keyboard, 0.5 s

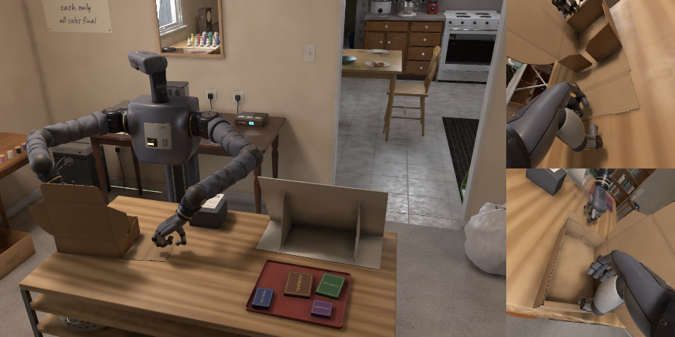R -653 846 1397, 2 100 -6, 89 -4 -46, 46, tips 15 16 124, 21 77 125, 4 77 125, -13 77 121, -28 80 110. L -311 928 1313, 1 100 -7, 99 1 16, 22, tips 17 -21 106, 17 -73 107, 7 -44 74, -10 -40 66, -21 -39 60. Base. Camera 945, -1 43 90, 100 3 0

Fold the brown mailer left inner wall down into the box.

R> d13 f21 s2 i2 e18
